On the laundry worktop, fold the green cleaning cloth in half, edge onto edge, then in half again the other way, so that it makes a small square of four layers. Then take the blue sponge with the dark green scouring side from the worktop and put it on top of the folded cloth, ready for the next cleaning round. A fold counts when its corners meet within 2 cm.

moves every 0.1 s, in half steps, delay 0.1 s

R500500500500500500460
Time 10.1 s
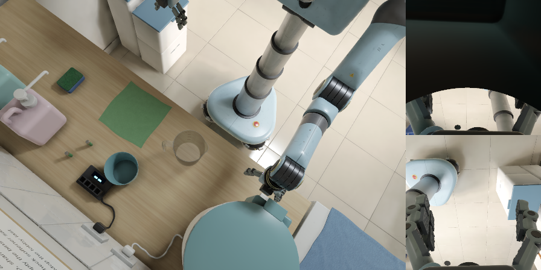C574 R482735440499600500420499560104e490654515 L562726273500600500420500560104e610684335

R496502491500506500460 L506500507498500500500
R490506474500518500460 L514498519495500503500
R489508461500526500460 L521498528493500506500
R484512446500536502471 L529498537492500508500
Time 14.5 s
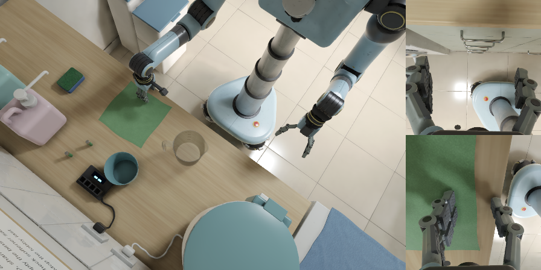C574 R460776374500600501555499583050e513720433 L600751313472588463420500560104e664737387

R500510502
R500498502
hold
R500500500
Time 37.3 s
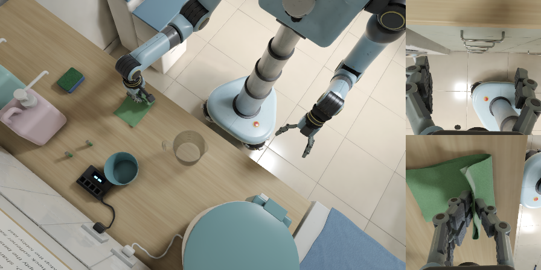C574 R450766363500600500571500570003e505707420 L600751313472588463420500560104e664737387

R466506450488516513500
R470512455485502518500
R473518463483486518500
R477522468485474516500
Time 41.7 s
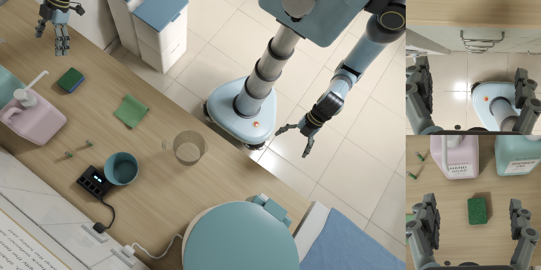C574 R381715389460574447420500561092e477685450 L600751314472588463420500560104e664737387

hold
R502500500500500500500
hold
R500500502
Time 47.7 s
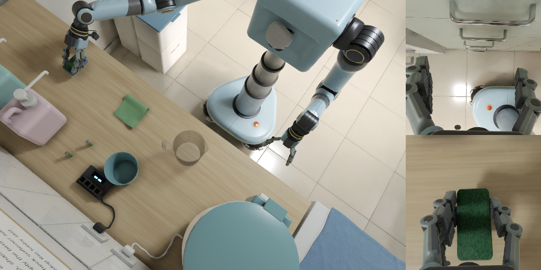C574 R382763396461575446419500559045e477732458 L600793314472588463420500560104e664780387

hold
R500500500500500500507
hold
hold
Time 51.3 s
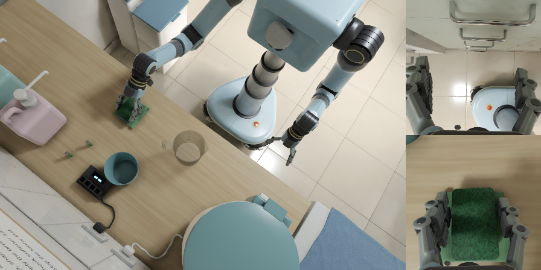C574 R439770349461574446419500559078e506761436 L600793314472588463420500560104e664780387

R505470505
R511450512
R521432528
R533422546
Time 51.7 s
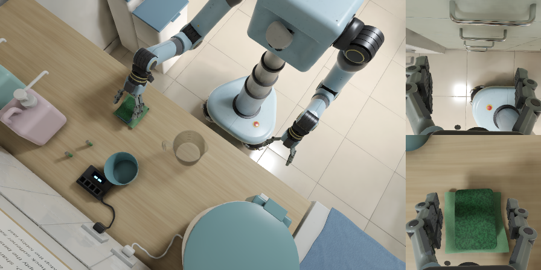C574 R441760352460574446419500559086e504760437 L600793313472588463420500560104e664780387

R547428565
R553442572502500500503
R535468548502500500503
hold
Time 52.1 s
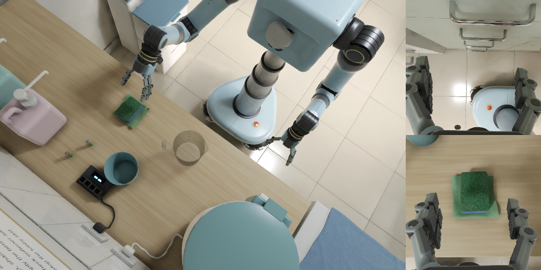C574 R450747365460574446420500559089e500760447 L600793314472588463420500560104e664780387

R500502500
hold
hold
hold
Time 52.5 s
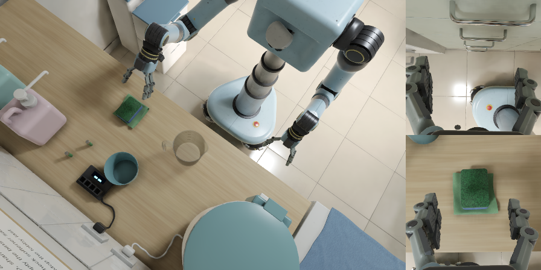C574 R450747365460574446419500559089e500760447 L600793314472588463420500560104e664780387

hold
hold
hold
hold
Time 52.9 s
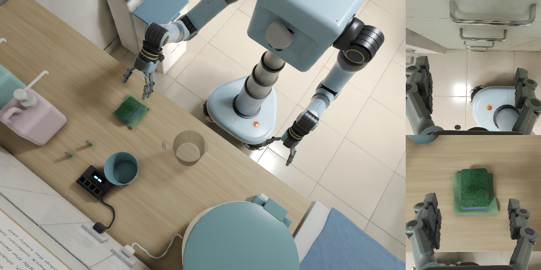C574 R450747365460574446419500559089e500760447 L600793314472588463420500560104e664780387

hold
hold
hold
hold
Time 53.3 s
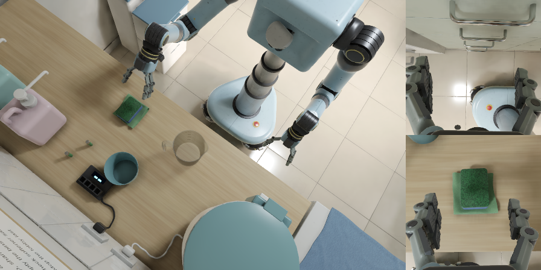C574 R450747365460574446419500559089e500760447 L600793314472588463420500560104e664780387

hold
hold
hold
hold
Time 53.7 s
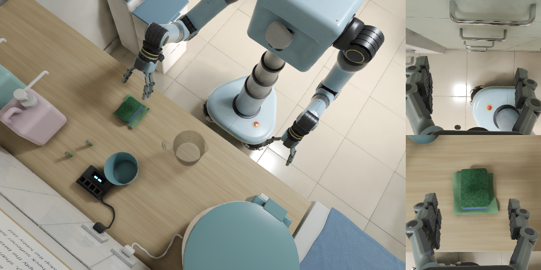C574 R450747365460574446419500559089e500760447 L600793314472588463420500560104e664780387

hold
hold
hold
hold
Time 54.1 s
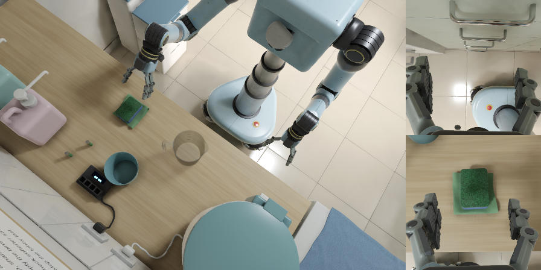C574 R450748365460574446419500559089e500760447 L600793314472588463420500560104e664780387

done
